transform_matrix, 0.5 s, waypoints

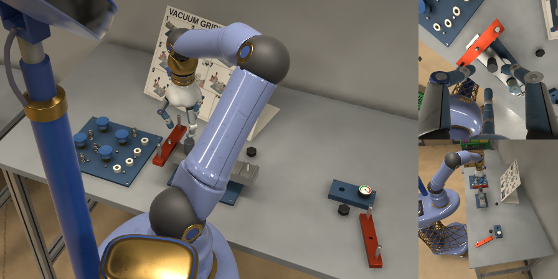R 456 54 194, 0 1 -100, 2 -100 -1, 54, tips 0 -35 147, 31 17 147, -31 18 147. Base. Camera -602 -137 1145, 73 9 -68, 13 -99 1
matrix: 1.000 0.023 0.002 0.456 0.023 -1.000 0.005 0.054 0.002 -0.005 -1.000 0.194; gripper: 0.054; thumb: 0.000 -0.035 0.147; index: 0.031 0.017 0.147; middle: -0.031 0.018 0.147
base: 0.000 0.000 0.000

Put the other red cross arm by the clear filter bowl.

matrix: 0.821 0.570 -0.001 0.427 0.570 -0.821 0.005 -0.036 0.002 -0.005 -1.000 0.194; thumb: 0.000 -0.036 0.147; index: 0.032 0.018 0.147
